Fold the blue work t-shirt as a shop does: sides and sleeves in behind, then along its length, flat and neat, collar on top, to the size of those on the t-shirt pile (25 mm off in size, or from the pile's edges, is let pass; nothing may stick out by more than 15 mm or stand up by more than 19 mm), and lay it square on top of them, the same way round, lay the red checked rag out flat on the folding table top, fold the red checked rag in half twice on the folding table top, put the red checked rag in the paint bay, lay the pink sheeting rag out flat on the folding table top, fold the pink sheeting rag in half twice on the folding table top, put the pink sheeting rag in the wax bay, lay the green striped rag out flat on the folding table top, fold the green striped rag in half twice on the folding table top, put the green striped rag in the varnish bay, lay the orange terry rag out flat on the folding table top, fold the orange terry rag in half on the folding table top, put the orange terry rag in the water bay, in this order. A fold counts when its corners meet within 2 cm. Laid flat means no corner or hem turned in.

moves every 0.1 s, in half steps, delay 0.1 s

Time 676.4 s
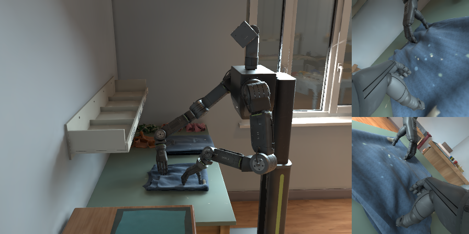C518 R479711654500600501514501401070t513498604i517580605m504580605r490581602l477580590e533636704 L516711617500600500599500490070t512502605i518420605m503419605r489419602l477420590e594657562

hold
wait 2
R505502504500504500500 L497502496501504498500
R509504509499512502500 L491504491501514498500
R516504514497520501500 L484504486501522498500
R519502516497526501500t500500501 L482502483500526500500
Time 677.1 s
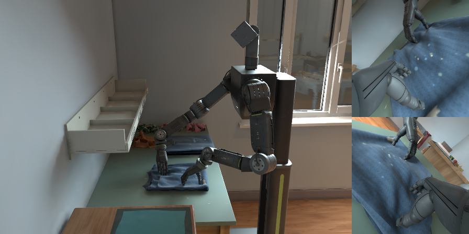C518 R480712655500600501511501401070t512498604i517581605m504581605r490581602l477580590e535637707 L516711616500600500599500486070t513503605i518420605m503420605r489419602l477420590e592656560

R521502516498528499500 L480502482500528500500
R523502517500528500500i501499501 L480502482500528500500t499499500
R524504515500528500500t502499500 L479502484500528500500t498499500
R525504516500528500500t502498500i500498501r500498500l499500500 L478502485500528500500i500499501m500498501
R526504514498528499500t502505500i500495500m500497500r500494500l500496502 L478502485500528500500
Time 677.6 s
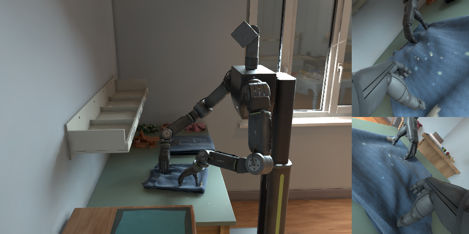C518 R483712658500600501491501400070t511499605i518581606m504581605r490581602l477580590e542639717 L512711613500600500594500467070t514502605i518420605m503420605r489419602l477420590e585653552

R526504514498528499500t502513501i500491500m500495500 L476502485500528500500t498498499
R524504511498524499500t503522500i500487500m500493500 L479502488500524500500m500498500
Rt503516500i500490500r500497500l500497501 L486502491t497499499i500500499
Rt503508499i500494500m500496500r500495500l500496501 Lt498499500
Rt502502499i500496500m500496500r500493500l500493500 Lt498500501
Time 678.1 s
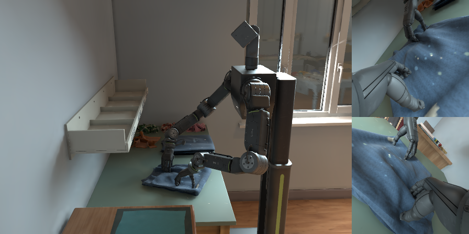C518 R487712660500600500475500403047t511513605i518571606m504574605r490574602l477575592e546640723 L508711611500600500588500452070t513501604i518419606m504420605r489419602l477420590e579650547

Rt502501499i500495499m500494500r500491500l500491500
Rt502500500r500493500
Ri500496500m500495500r500494500l499495500 Li499501500
Ri500497500r500496500l500497500
Rt502500500m500497500r500497500l500497500
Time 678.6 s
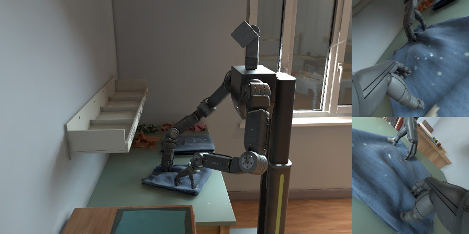C518 R487712660500600500475500403043t510512605i518567605m504568605r490563602l477564592e547640723 L507711611500600500588500452069t512501605i517419605m504419605r489419602l477420590e579650547

Rr500497500 Lm499498500
Lt499501500
Rm500498500l500499500
Li501501500
hold
Lt499501499i501501501m500499500
hold
Rl500499500
Li500501500
Lt499501500i500501500
hold
hold
Li500501500
Lm499500500
hold
hold
hold
hold
hold
Lm499499501
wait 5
Lt500501501
Li500500499m500499500
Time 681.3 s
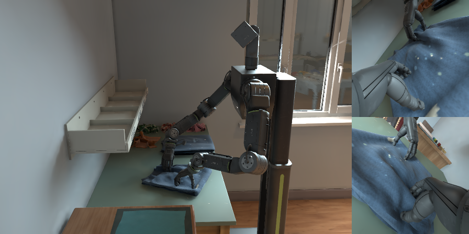C518 R487712660500600500475500403042t510512604i518567605m504566605r490560602l477561592e547640723 L507711611500600500588500452070t512502605i518420605m503419606r489419602l477420590e579650547

hold
Li500501500r500501500l499500500
Lt500492501i500505501m500502500r500506500l500504501
Rt502500500 Lt500487501i500508502m500504500
Rt502497500i500502500m500502500r499504501l499504500 Lt500491500i500505501m500502500r500503500l500501500
Rt502491501i500509501m500509501r499513501l500511500 L501502498t500499499i500499500m499500500r500497500l500495498
